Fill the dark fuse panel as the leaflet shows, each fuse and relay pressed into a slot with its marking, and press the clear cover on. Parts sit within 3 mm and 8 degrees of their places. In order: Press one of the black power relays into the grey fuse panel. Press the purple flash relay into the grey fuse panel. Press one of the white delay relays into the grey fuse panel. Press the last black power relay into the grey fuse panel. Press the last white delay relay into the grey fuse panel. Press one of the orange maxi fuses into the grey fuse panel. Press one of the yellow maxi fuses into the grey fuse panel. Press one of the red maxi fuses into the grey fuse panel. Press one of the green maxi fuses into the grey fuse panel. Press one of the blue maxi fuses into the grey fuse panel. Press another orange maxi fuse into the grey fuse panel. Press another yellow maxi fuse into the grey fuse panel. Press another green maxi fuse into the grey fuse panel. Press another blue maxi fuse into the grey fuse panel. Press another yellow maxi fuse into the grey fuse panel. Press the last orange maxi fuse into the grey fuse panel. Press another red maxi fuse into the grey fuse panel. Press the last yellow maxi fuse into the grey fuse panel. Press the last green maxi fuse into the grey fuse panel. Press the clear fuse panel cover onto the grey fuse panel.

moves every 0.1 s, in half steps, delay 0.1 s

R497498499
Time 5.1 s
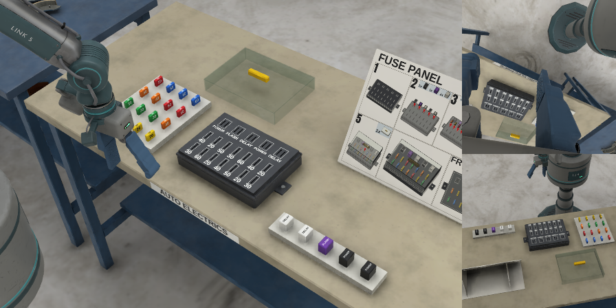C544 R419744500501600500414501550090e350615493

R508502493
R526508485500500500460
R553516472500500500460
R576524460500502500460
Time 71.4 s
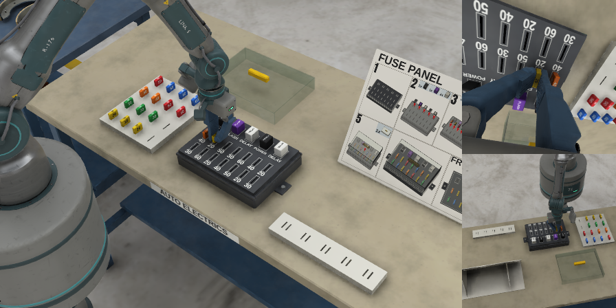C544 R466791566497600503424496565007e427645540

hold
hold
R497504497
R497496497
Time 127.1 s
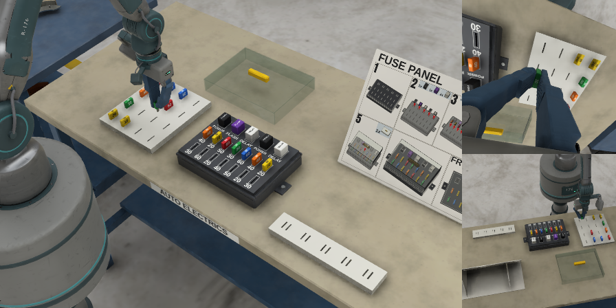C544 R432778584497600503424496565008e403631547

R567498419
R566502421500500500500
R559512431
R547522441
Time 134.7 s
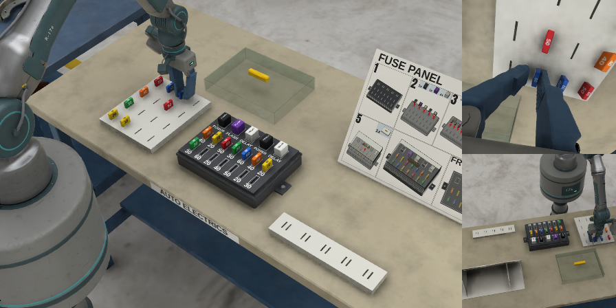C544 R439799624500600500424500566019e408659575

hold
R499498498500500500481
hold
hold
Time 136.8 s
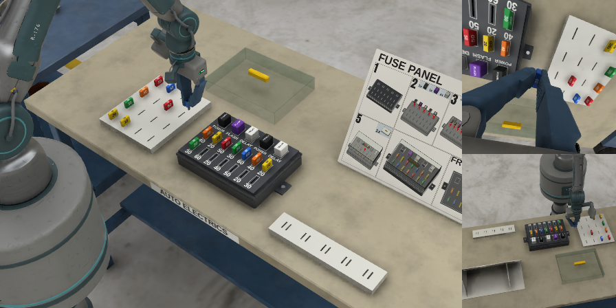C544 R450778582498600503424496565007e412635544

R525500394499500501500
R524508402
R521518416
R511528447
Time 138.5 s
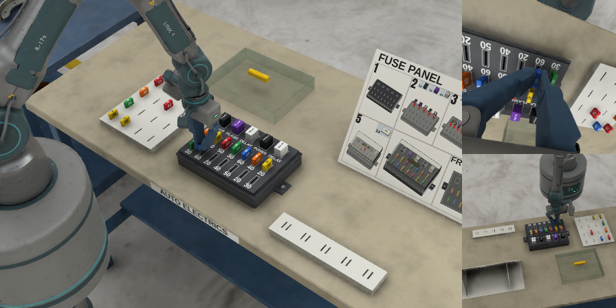C544 R457788556498600502424498565007e422639535

R497516500
R497518500
R497520500
R497520500
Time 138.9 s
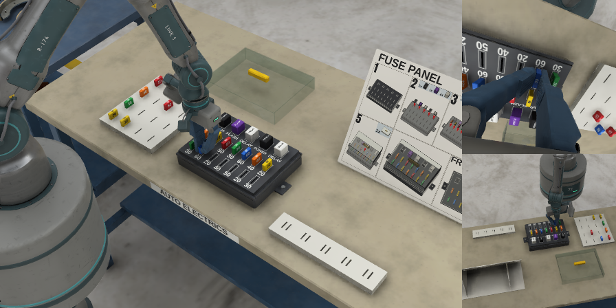C544 R457791556499600502424498565007e424641536

R497514500
hold
R496506498
R497496497
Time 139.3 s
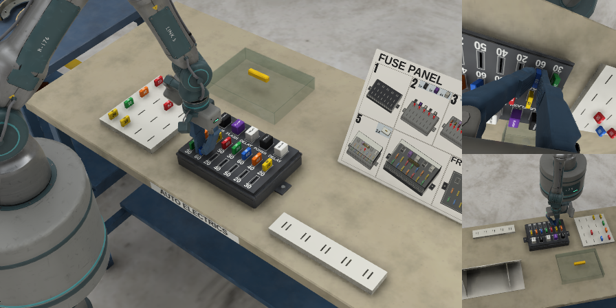C544 R458791556499600502424498565007e424641537

hold
hold
R497496500500500500515
R497496500500500500508
R497490500
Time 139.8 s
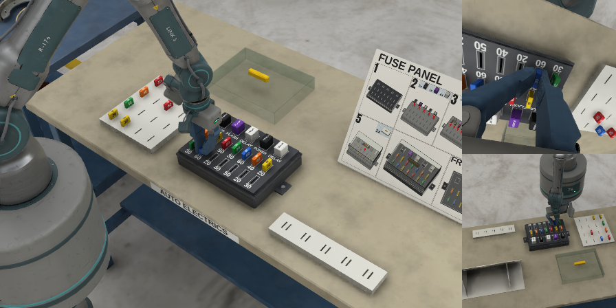C544 R458791556498600502424497565007e424641536

R496480501
R497466500
R493458501
R478458512
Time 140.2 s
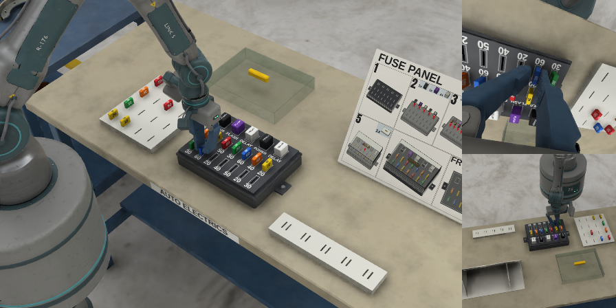C544 R457787557498600502424498565016e420637535

R459466526
R437480546
R417492558499500499503
R407498564
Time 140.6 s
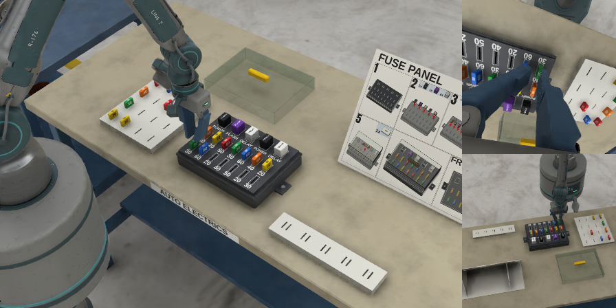C544 R448781563499600502424498566016e411632539

R405496565
R406496566500500500500
R406498566
R406498566
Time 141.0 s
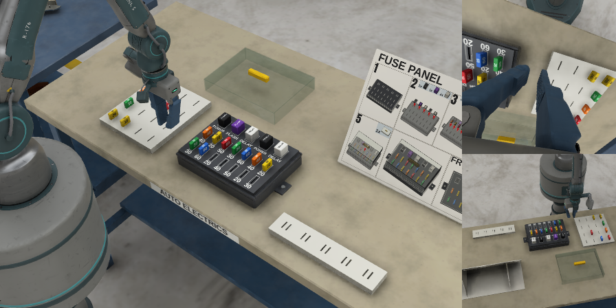C544 R429781577500600500424500566019e400631548

R407498564500500500500
R409500566
R410508564
R425528554
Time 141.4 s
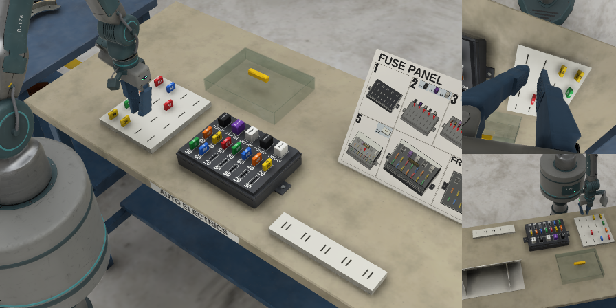C544 R409782591501600500424501565019e389631557

R443546538
R468548522
R487538509
R497520500
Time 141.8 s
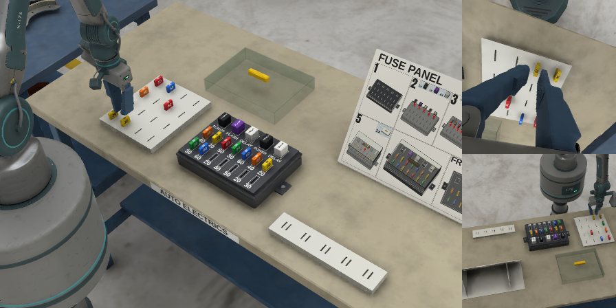C544 R399790598500600500424500565019e387638567

hold
hold
hold
R503508497
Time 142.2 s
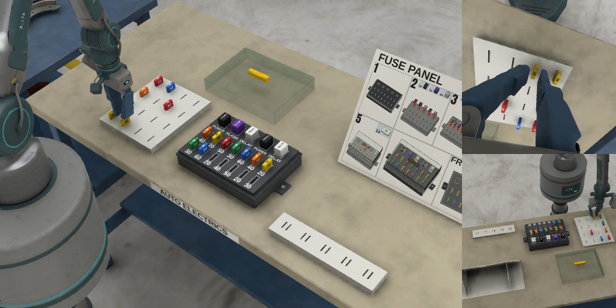C544 R399792598500600500424500565019e387639567

R505518496
R505528496
R502530499
R500524497
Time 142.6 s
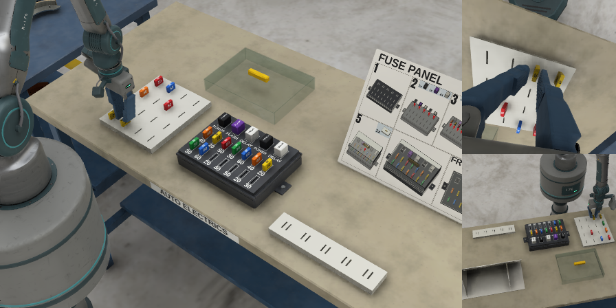C544 R400797598500600500424500566019e389643571

R502516496
R502506496
hold
hold
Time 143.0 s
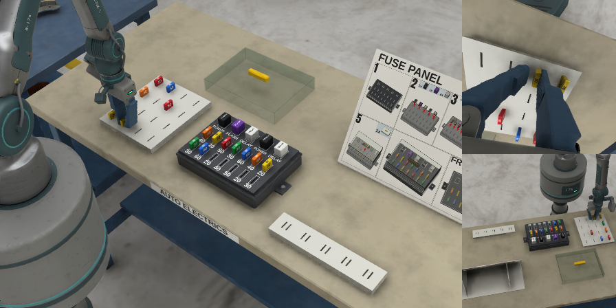C544 R400800598500600500424500566019e390645572

R499498498500500500481
hold
hold
hold
hold
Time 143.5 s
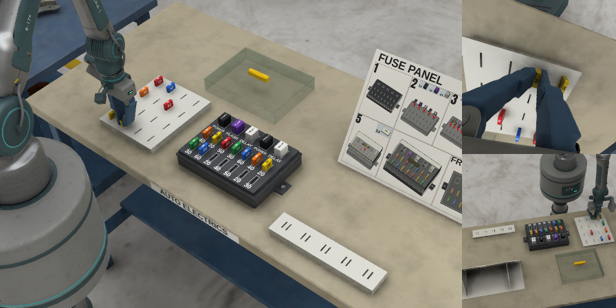C544 R400800598500600500424500566008e390645572

hold
R500486497
R500466497
R503440495
R512416490
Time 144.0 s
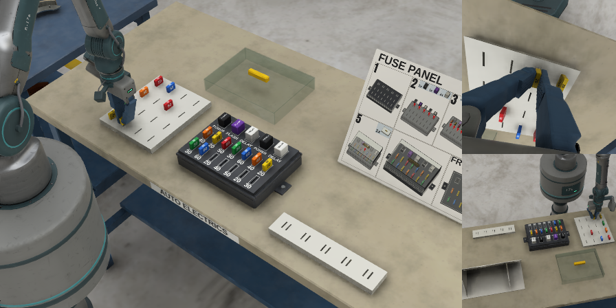C544 R400796598500600500424500566008e389640568

R530412477
R552428460500500500500
R572454446
R584478438501500502500
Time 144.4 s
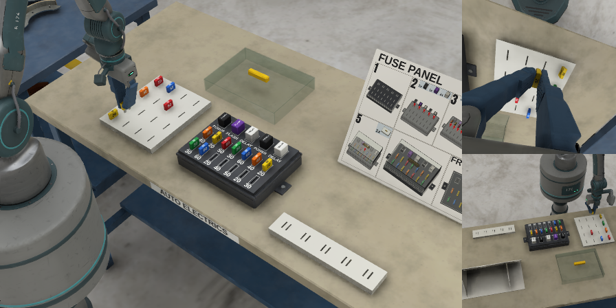C544 R408780592500600501424499565008e390629553

R588492434
R588498431
R588498430500500500500
R587498433
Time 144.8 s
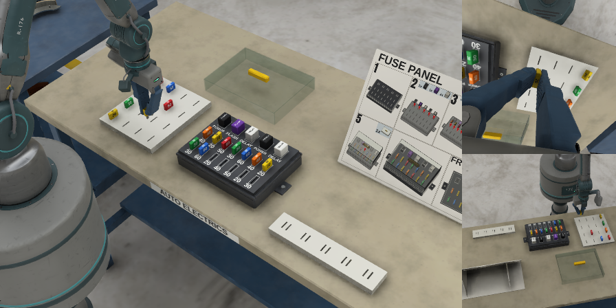C544 R426778578498600502424497565008e401629544

R589500434500500500500
R587500432
R587500432500500500500
R587498432
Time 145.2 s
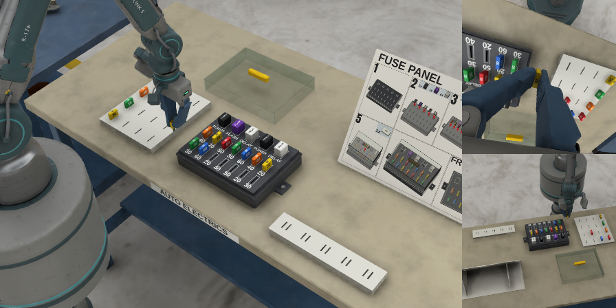C544 R445778565497600503424496565008e411631536

R582504436
R573516444
R553526460
R528530477
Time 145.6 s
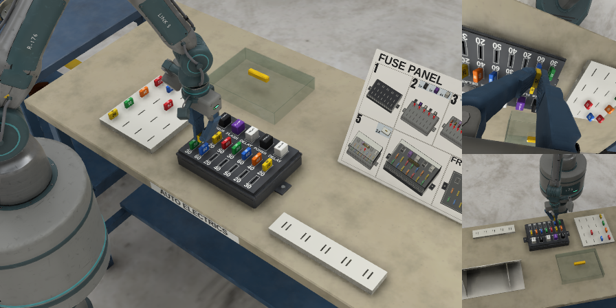C544 R461780553497600503424495565008e420635530

R509524492
R500512497500500500500
hold
hold
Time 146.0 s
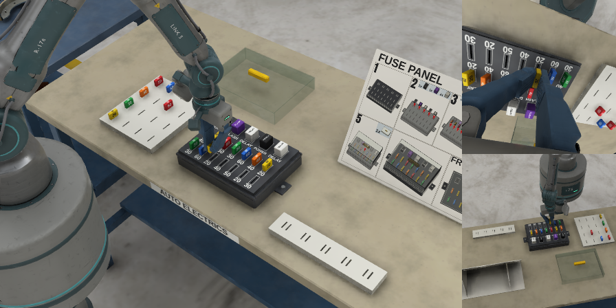C544 R464785551497600503424496565008e423638530

hold
R497506500
R496512501
R496514501
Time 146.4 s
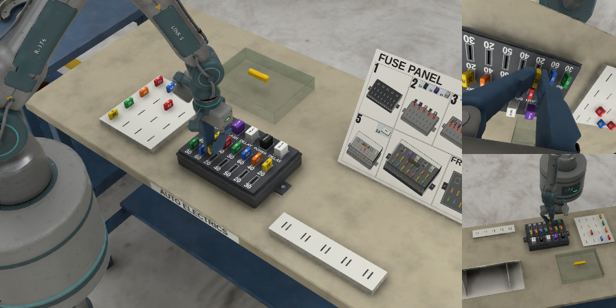C544 R464786551497600503424496565008e424639530

R497512500
R496514498
R496514498
R497516500
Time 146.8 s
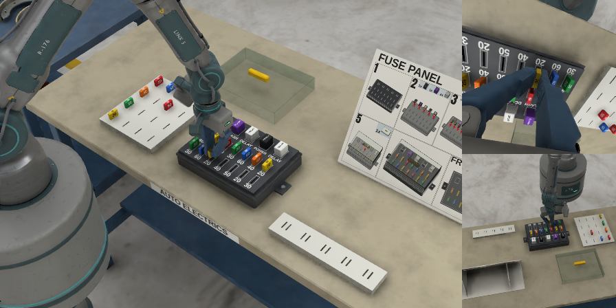C544 R464789551497600503424496565008e426641531

R497518500
R497518500
R497520500
R496516498500500500500
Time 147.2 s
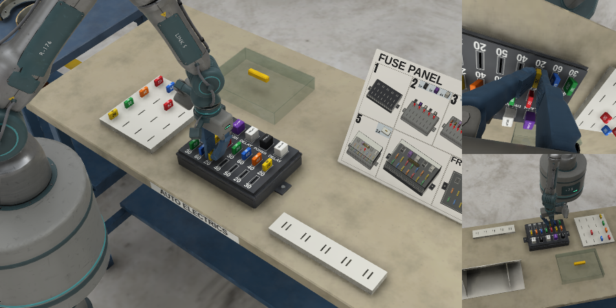C544 R464791551497600503424496565007e428642532

R496512498
R496504498
R496496498
R496494498
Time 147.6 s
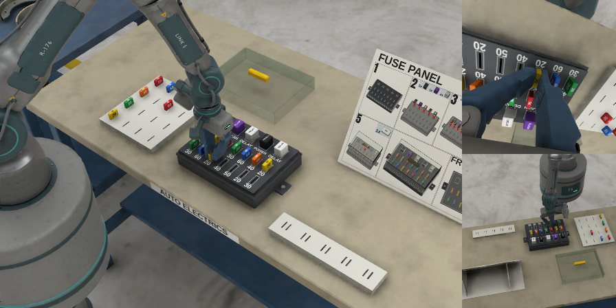C544 R464791551497600503424496565007e427642532

hold
hold
R496496498500500500515
R496496498500500500508
R496488498
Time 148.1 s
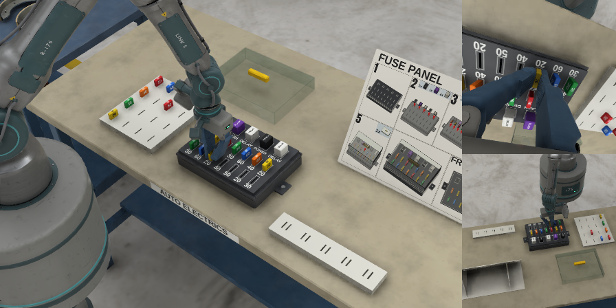C544 R464791551497600503424496565017e427642532

R497480500
R499468501
R496458504
R485458519
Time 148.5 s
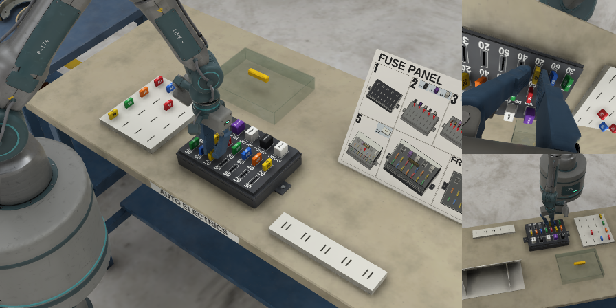C544 R463786551497600503425496565016e424638531

R471466537
R455480563
R441490581
R435498592499500499500
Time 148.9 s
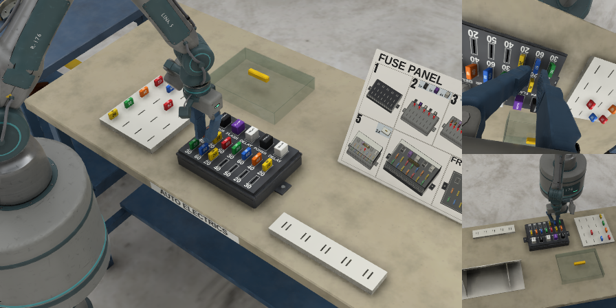C544 R455781563497600503425496565016e416635537

R435498592499500499503
R434498591
R435498593501500499500
R435498593
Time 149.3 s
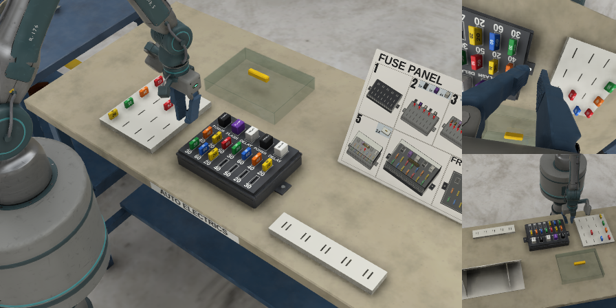C544 R442781582498600501425498566019e408635548

R435498593500500500500
R435498592500500500500
R435498592
R436498591502500499500
